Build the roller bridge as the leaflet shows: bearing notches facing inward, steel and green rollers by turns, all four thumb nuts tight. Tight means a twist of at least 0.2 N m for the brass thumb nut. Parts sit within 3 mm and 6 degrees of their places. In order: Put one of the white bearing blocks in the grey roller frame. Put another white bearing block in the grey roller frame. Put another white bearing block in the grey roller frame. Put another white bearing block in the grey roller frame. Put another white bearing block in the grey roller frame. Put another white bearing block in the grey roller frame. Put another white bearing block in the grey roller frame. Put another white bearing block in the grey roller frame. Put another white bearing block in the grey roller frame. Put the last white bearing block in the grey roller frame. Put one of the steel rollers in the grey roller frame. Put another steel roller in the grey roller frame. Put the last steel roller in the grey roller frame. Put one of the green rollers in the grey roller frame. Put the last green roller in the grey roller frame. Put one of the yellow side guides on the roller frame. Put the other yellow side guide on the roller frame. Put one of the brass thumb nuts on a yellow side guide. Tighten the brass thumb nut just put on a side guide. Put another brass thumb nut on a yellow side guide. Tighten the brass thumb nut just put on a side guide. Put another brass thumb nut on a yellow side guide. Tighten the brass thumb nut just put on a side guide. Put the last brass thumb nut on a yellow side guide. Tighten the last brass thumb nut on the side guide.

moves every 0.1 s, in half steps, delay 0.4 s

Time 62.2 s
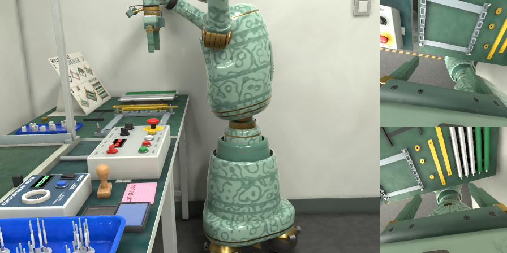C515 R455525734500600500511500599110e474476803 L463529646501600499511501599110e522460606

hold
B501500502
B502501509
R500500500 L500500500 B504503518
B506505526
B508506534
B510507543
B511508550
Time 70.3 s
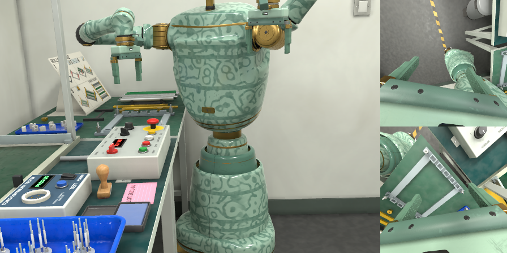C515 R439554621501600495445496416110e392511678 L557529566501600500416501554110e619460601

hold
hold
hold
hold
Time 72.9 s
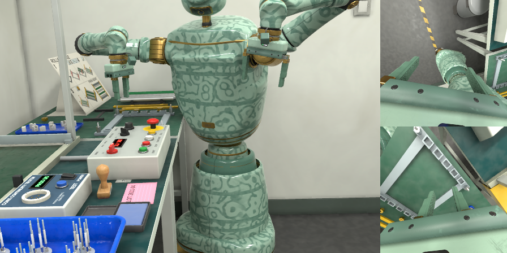C515 R429570626501600500445500417040e388522684 L550552560486598512416482551110e623487587

R429506514 L484578485522480521500
R429506514499500502500 L489582491521478518500
R428508516 L496584495521474516500
R431510515 L500586500522474514500
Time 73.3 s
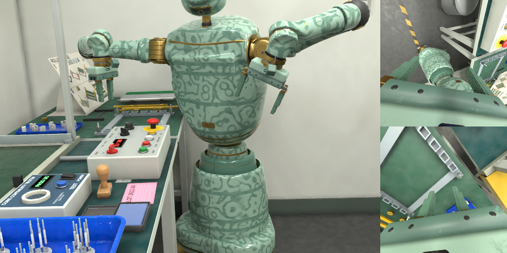C515 R413572629501600501446501416040e388526695 L544568554465590526417457536110e625503576

R431510515 L502586504521474511500
R428508516 L506588509521472509500
R428508516 L512590515522470507500
R431508515499498502500 L516592522521470504500
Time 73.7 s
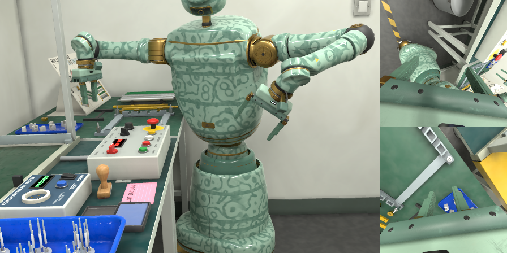C515 R397574632501600500446501416040e390528703 L542586552448579533420442512110e629522573

R432508513 L522590526519470503500
R430506512 L527590532521470501500
R430508512 L532588539520470499500
R429508514 L534586548519470496500
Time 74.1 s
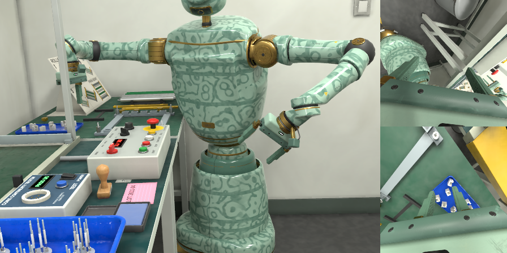C515 R381576635501600500446501416040e390530706 L544606555436569533424437484110e631532574

R431508515 L535584553519470496500
R431508515 L536578559519472496500e513542532
R429506514 L537576564519474493500e519546548
R432506513502498501500 L538572570518474490500e520550561
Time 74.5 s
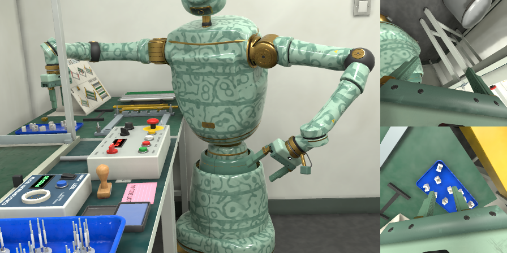C515 R365578638501600500447500415040e390531706 L550627562428564528431441458110e632540576

R438506512 L539568573518474490500e521546571
R454504509 L540562575518474490500e520542580
R472502506e498494489 L540556578518474490500e516538586
R486502503 L540552583516476489500e513532591
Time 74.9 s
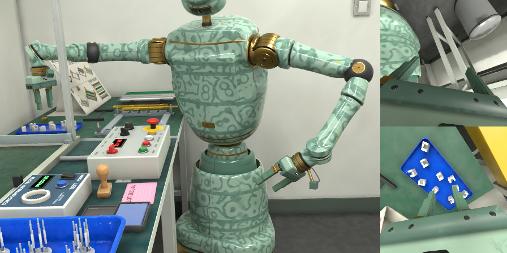C515 R350580642501600500447501415040e390532703 L558644576425563522441452436110e635549584

R496500500499500502500 L538550586518478487500e507524581
L537546590518478487500e504514567
L536540592518478487500e503506562
L537532595519480486500
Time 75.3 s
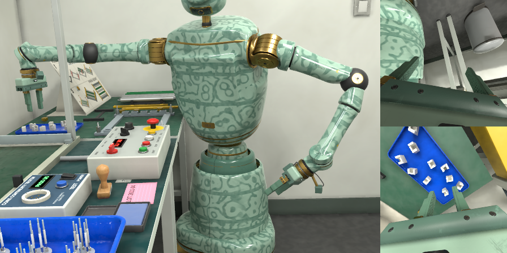C515 R341581644501600501447501415040e389532698 L566658593426565516452466419110e639559601

L536528599517480485500
L533524600517480485500
R500498500 L532520599516482486500
L526512581514486490500
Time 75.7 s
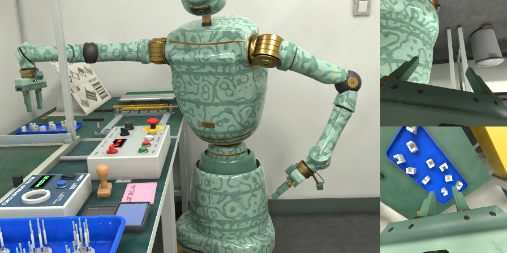C515 R340581643500600500447501415040e389531698 L574668613430570513465481408110e640563618

L516506556510490492500
L508504529506494494500
hold
hold
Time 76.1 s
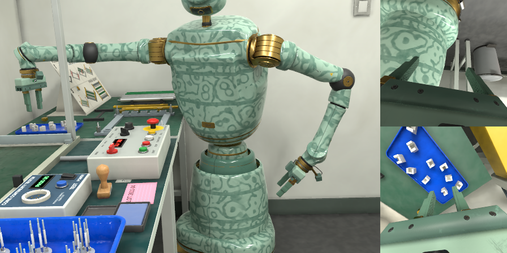C515 R340581643500600500447501415040e389531698 L581673635435575512477497403110e639563632

L500498500
R500500500500500500488
R502514494 L500500500
R503534488
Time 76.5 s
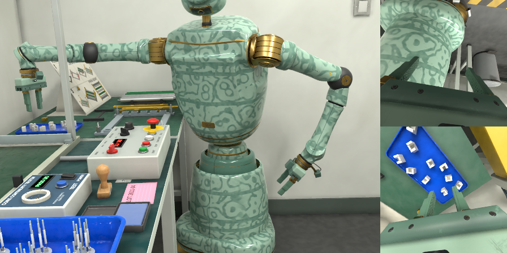C515 R340581643500600500447501415040e389531698 L583673640437577513481501402110e639562636

R505542484
R504542486
R502528489
R500510496499498502500
hold
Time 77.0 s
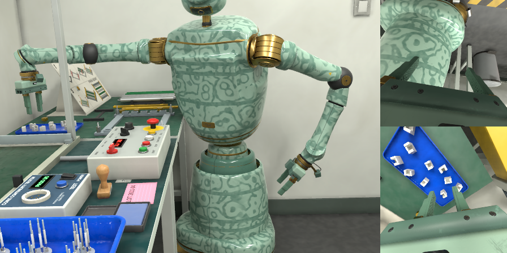C515 R341585642501600501447501415032e388532696 L583673640437577513481501402110e639562636

hold
R500498500
hold
hold
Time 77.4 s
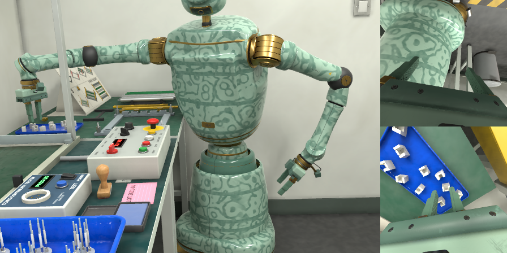C515 R341591639500600501448501415028e388534695 L583673640437577513481501402110e639562636

R500496500
hold
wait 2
B501501500
B506502497
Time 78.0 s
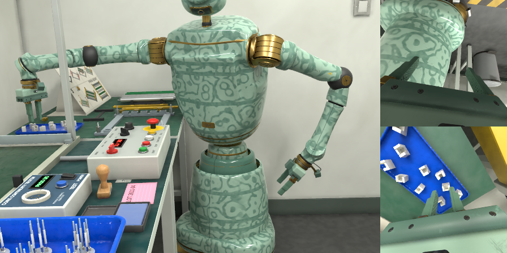C515 R341591640500600500448500415028e388534695 L583673640437577513481501402110e639562636

B511504494
R499502497 B511505494
B507503497
hold
hold
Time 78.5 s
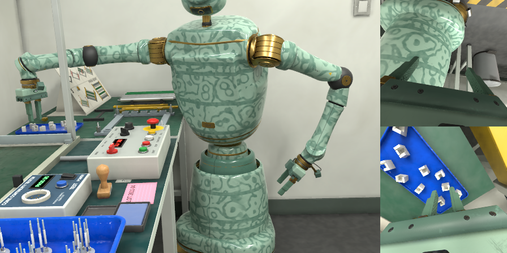C515 R341590639500600500448500415028e388534695 L582673639437577513481501402110e638562635

hold
hold
R501508503500502500500
R500518507500504500500
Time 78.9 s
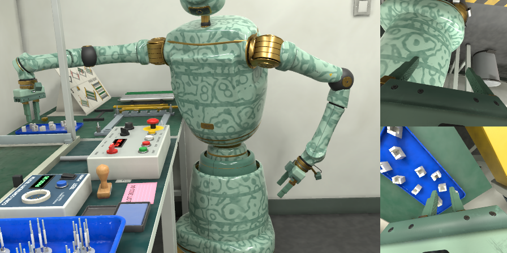C515 R340590638500600500447500415028e388534693 L581673635438577514479501402110e637562630

R500524504
R501526503500502500500
R502524501
R500516500
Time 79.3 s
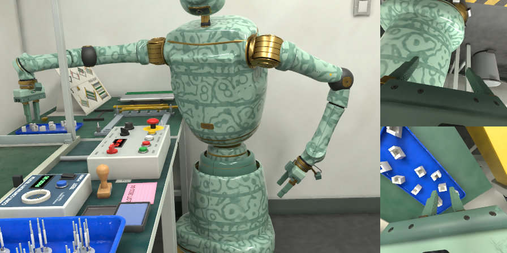C515 R340591638500600500446500416028e388535693 L581673634438577514479501402110e637562630

R500508500
hold
hold
R500498500498500499482
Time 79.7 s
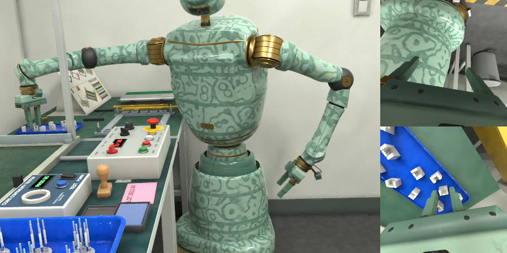C515 R340597638500600500445500417028e388536693 L581673635438577514479501402110e637562630

hold
hold
hold
hold
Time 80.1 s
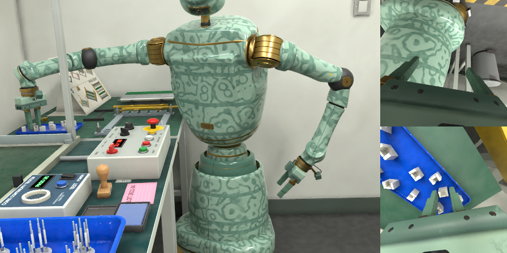C515 R340598638500600500445500417028e388537693 L581673635438577514479501402110e637562630

hold
hold
hold
R501500503
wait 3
R502488501
R503472499
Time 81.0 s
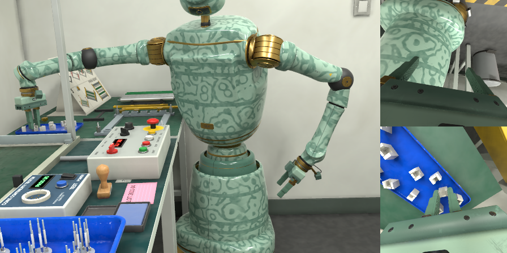C515 R340598639501600500445500417019e388537693 L581673635438577514479501402110e637562630

R506450499500498500500
R510438499502492501500
R529446495502478501500
R551462490500460500500
R575480487499442497500
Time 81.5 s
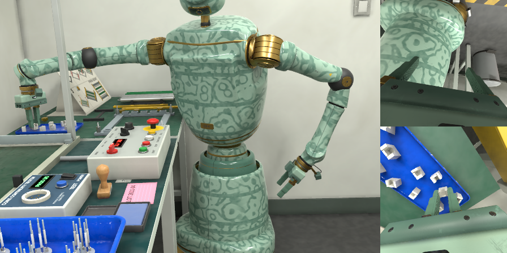C515 R340595639500600500445500417019e388536694 L581673635438577514479501402110e637562630

R595494482501426498500
R605500482501420498500
R605500482501418498500
R605500482501416498500
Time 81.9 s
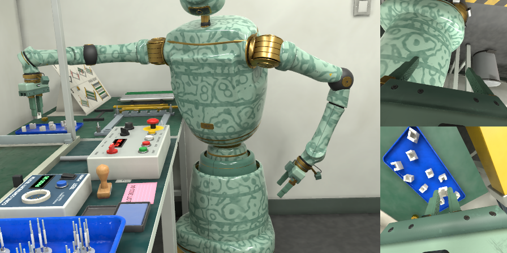C515 R346584637499600500460500408019e388533697 L581673635438577514479501402110e637562630

R607500478502416497500
R608502479500416496500e498496489
R608502479499416497500
R608500479499418497500
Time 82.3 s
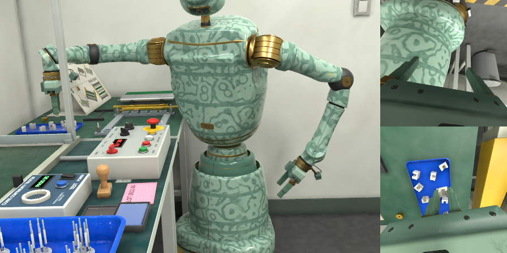C515 R368583633499600500517500402019e390533703 L581673635438577514479501402110e637562630

R607500481501418498500
R600500481501424498500
R585502479501434498500
R559502464499454497500
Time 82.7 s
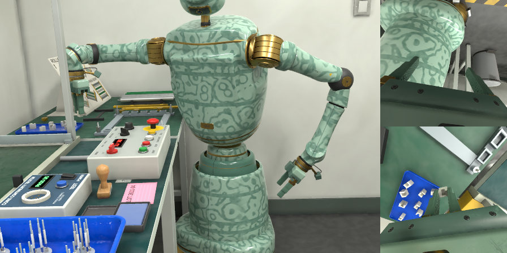C515 R392583628499600500573501431019e389533702 L581673635438577514479501402110e637562630

R532506450499474497500
R515522458
R505536474
R499536490
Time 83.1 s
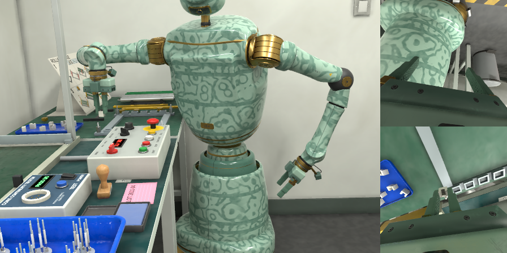C515 R413583624499600501598501482019e388535692 L581673635438577514479501402110e637562630

R498528499
R502514501
R502504501
hold
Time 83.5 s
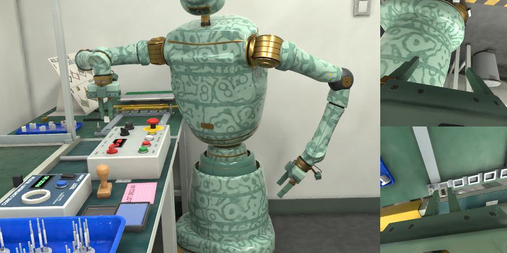C515 R418588616500600501600500493019e387538682 L581673634438577514479501402110e637562630

hold
R500504500
R500512500
R498516499
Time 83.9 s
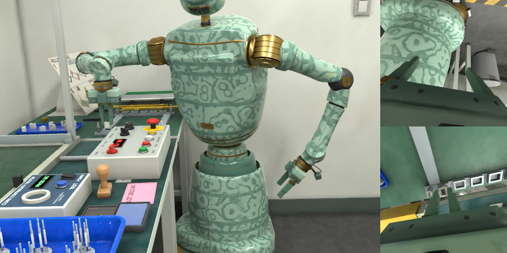C515 R418592616500600500600500493019e387540682 L581673635438577514479501402110e637562630

R500516500
R500514500
R500510500
hold
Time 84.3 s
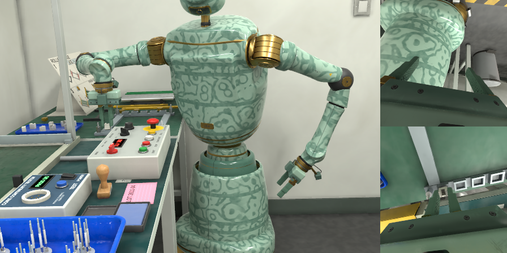C515 R418594615500600500600500493019e388541682 L581673635438577514479501402110e637562630

hold
R500504500500498500515
R500504500500498500508
R500502500500500500500
R499500502
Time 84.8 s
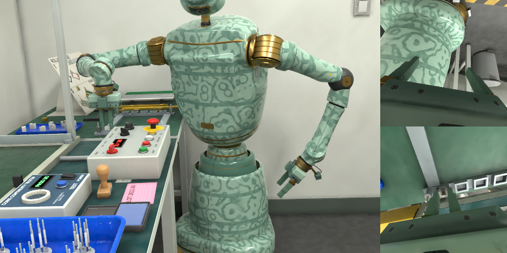C515 R418596615500600500600500493019e388542682 L581673635438577514479501402110e637562630

R502490501
R502474501
R500460514500504500500
R501452536500514500500
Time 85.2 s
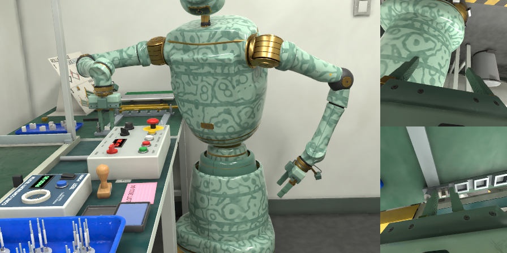C515 R418597615500600500600500494027e388543682 L581673635438577514479501402110e637562630

R492462550500522500504
R473482549500526500500
R446496539500530500500
R417500525503534499497
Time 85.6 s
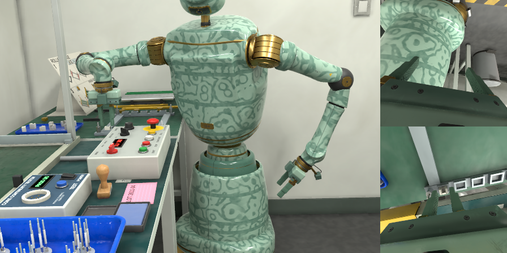C515 R418592617500600500600500492027e387540683 L581673634438577514479501402110e637562630

R399500516503536499500
R389500514500538500500
R386500515499538502500
R388500516499538502500
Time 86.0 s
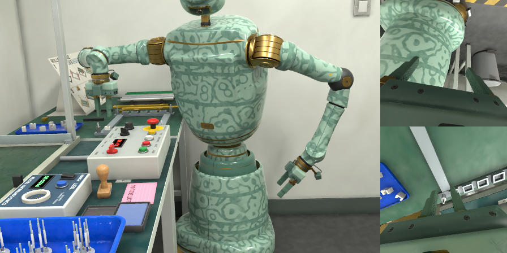C515 R411587626500600499596500473031e388536696 L581673635438577514479501402110e637562630

R386500515501540503500
R385498512501540503500e496494488
R385498512499540502500
R384498514499540502500
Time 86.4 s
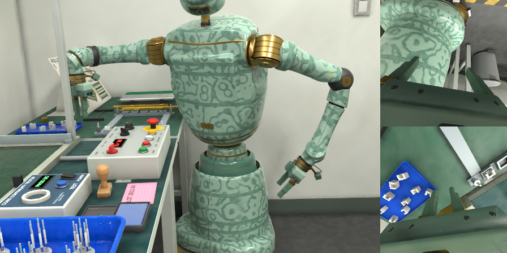C515 R387587629501600500585500447028e390535702 L581673635438577514479501402110e637562630

R386500515501538503500
R388500511501538503500
R399500509501534503500
R421500509501526503500
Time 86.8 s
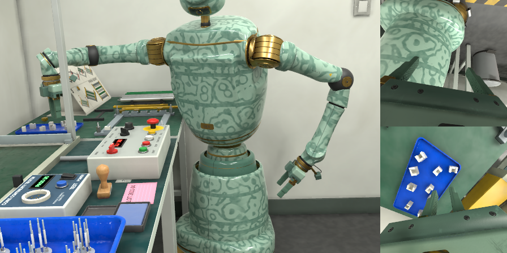C515 R362587632501600500564499423028e389534700 L581673635438577514479501402110e637562630

R446506506500518504500
R473520502500510504500
R488524500
hold
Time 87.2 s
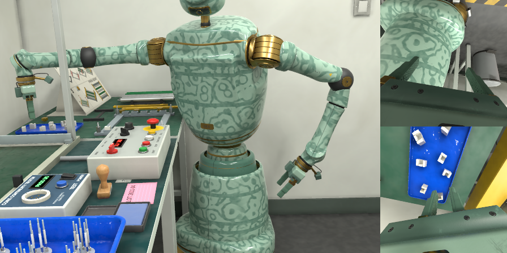C515 R338587635502600500540500408028e387536688 L581673635438577514479501402110e637562630

hold
hold
hold
R501508498500502500500
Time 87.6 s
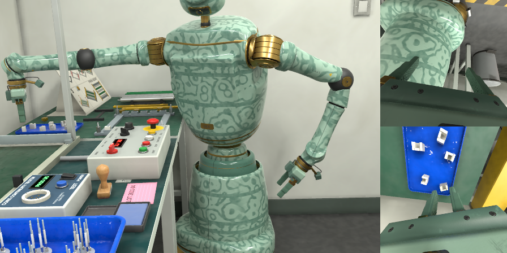C515 R330591636500600500532500405028e387537682 L581673635438577514479501402110e637562630

R503516499
R503524499500502500500
R500526500
R500522500
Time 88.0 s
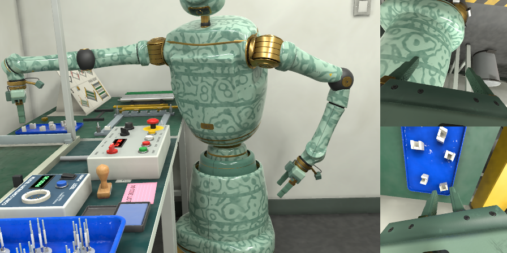C515 R330591636500600500532500405028e387537682 L581673635438577514479501402110e637562630

R500516500
hold
hold
R500500500500500500482
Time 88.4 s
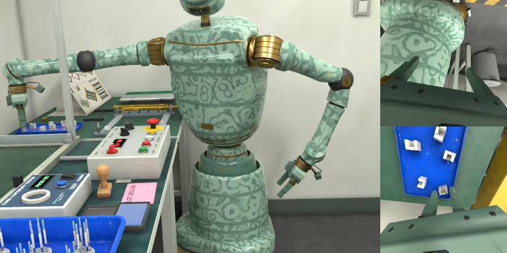C515 R330596636500600500531500405028e387539682 L581673635438577514479501402110e637562630

hold
hold
hold
hold
